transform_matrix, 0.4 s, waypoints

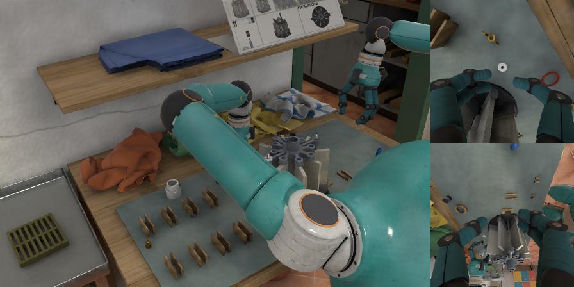R 428 -252 193, 0 26 -97, -100 0 0, 53, tips 0 -36 145, 12 35 146, -12 35 146. L 554 50 65, 0 0 -100, 70 -71 0, 32, tips 0 26 130, 12 -24 131, -12 -24 131. Base. Camera -257 574 753, 74 -41 -53, -51 -86 -6
right matrix: -0.001 -1.000 -0.001 0.428 -0.966 0.001 0.259 -0.252 -0.259 0.001 -0.966 0.193; gripper: 0.053; thumb: 0.000 -0.036 0.145; index: 0.012 0.035 0.146; middle: -0.012 0.035 0.146
left matrix: 0.713 0.701 -0.003 0.554 0.701 -0.713 0.002 0.050 0.000 -0.004 -1.000 0.065; gripper: 0.032; thumb: 0.000 0.026 0.130; index: 0.012 -0.024 0.131; middle: -0.012 -0.024 0.131
base: 0.000 0.000 0.000

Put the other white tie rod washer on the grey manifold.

right gripper: 0.054; index: 0.012 0.036 0.146
left matrix: 0.377 0.926 -0.002 0.554 0.926 -0.377 0.001 0.049 0.000 -0.003 -1.000 0.012; thumb: 0.000 0.025 0.130
